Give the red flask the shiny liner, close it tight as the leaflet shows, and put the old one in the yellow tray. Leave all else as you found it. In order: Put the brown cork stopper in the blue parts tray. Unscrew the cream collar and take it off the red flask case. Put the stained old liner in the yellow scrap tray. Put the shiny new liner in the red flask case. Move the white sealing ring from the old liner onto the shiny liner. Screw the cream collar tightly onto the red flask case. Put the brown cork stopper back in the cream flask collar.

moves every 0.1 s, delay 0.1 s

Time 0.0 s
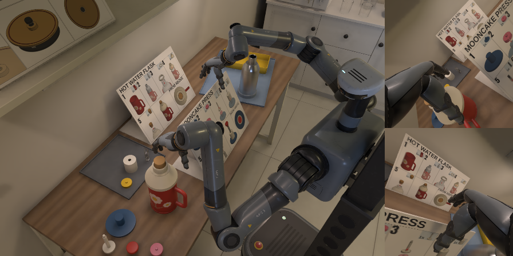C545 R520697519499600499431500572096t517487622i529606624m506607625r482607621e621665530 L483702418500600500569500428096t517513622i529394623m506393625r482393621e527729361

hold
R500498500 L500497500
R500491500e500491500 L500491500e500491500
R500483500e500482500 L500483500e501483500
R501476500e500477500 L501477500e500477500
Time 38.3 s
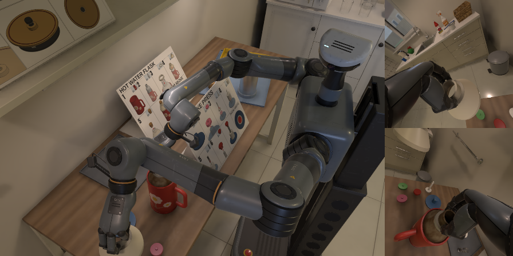C545 R471705409501600499406500466032t516521623i526570625m506569624r487540564e541657493 L452681336500600500516500599042t516483623i526423625m506424624r486457556e543639331

R501454500t504533489i499482495m500483494r500500497
R500448500t505536487i498480494m500481493r500500497
R500445499t505538486r500500497
R500445500500501500500
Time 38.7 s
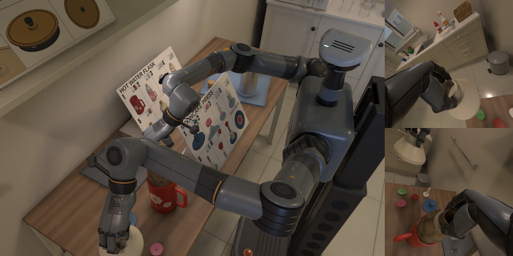C545 R471683409501600499406500466031t516521623i526569625m506569624r487540560e543648491 L452681336500600499516501599042t516483623i526423625m506424624r486457556e543639331

R500444501r500501498
R500445501
R501453501
R501465501500501500500r500501499
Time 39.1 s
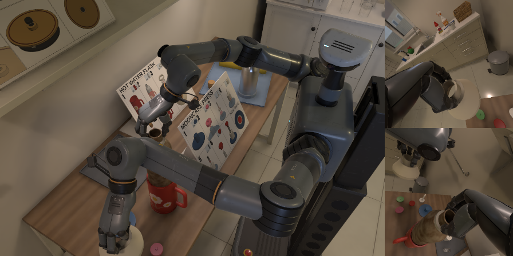C545 R471663409501600499406500467031t516522623i526569625m506569624r487541558e546639484 L452681336500600499516501599042t516483623i526423625m506424624r486457556e543639331

R500481500t505537487
hold
hold
R500499501t505536487m500482493r500501499
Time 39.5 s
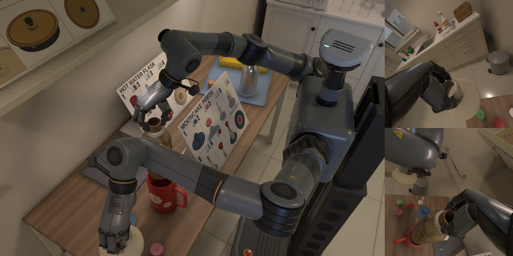C545 R471656409501600499405501468031t516521623i526569625m506569624r487542557e547637482 L452681336500600499516501599042t516483623i526423625m506424624r486457556e543639331

hold
hold
Lt506462488
R501498501
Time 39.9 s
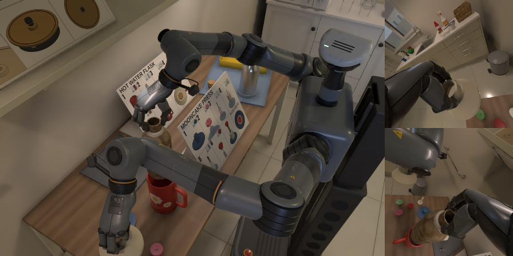C545 R471656409501600499405500468031t516521623i526569625m506569624r486543556e547637482 L452681336500600499516501599042t516483623i526423625m506424624r486457556e543639331

Rt505535487i499481494
hold
R501499500
hold
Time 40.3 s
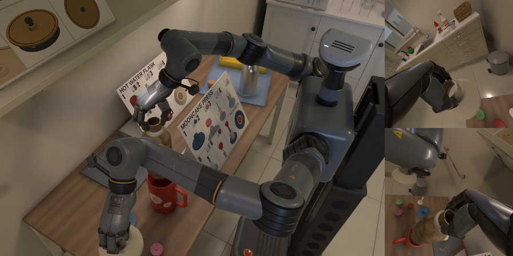C545 R471656410501600499405500468031t516522623i526570625m506569624r486543556e547637482 L452681336500600499516501599042t518483623i526423625m506425624r486457556e543639331

R508495504500501500500
R521489511500504500500
R533481518500506500500
R541476522500507500500e508487533
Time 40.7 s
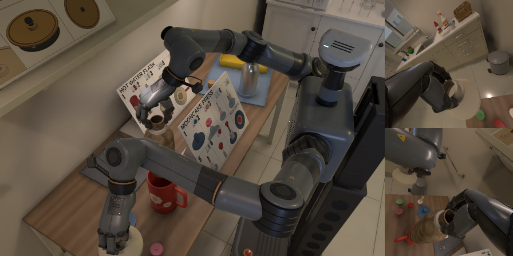C545 R478652413500600499404500473031t516522623i526570625m506569624r486543556e548633490 L451682336500600500516500599042t518483623i526423625m506425624r486457556e543639331

R544475525500508500500
R544478526500509499500
R541481529501510499500
R538484535501510499500
